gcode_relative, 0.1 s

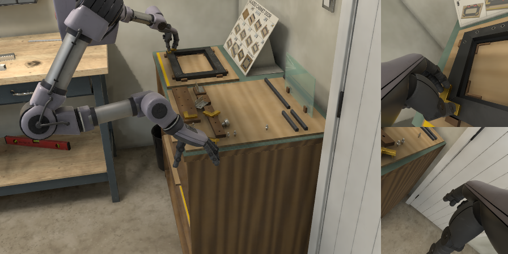R 257 -317 93, -1 -10 -100, 100 5 -2, 96, tips 15 -12 123, 26 105 124, 5 106 125, -16 106 122, -40 102 103. L 348 775 62, 0 0 -100, -72 -69 0, 28, tips 15 -24 125, 22 -67 125, 5 -68 125, -11 -40 66, -27 -38 59. Base. Camera 76 -1375 843, 14 85 -51, 98 -18 -4

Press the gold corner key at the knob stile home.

T2 G91 G1 X0.3 Y0.3 Z-1.4 A0.0 B0.0 C0.0 S28.4
